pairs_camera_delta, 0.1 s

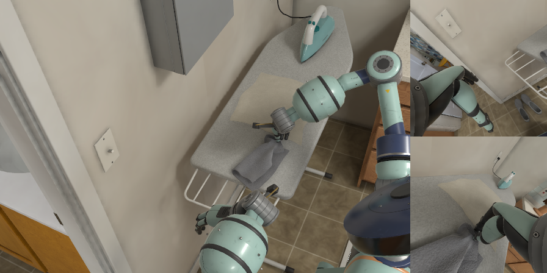R 254 2 1580, 8 66 74, 19 -74 64, 0, tips 15 39 125, 21 51 126, 4 48 125, -13 47 122. L 51 247 1175, 8 67 74, 89 29 -36, 96, tips 15 12 123, 21 -106 124, 4 -106 125, -13 -107 122. Camera 2097, -8 -67 -74

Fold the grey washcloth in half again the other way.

R: position x=-1 y=+1 z=+1 rotation rx=+0.2 ry=+6.2 rz=+7.1 thumb thumb_x=+4 thumb_y=+35 thumb_z=-18 index index_x=-2 index_y=-22 index_z=-11 middle middle_x=+1 middle_y=-9 middle_z=-5 ring ring_x=+0 ring_y=+0 ring_z=+0 | L: position x=+0 y=+0 z=+0
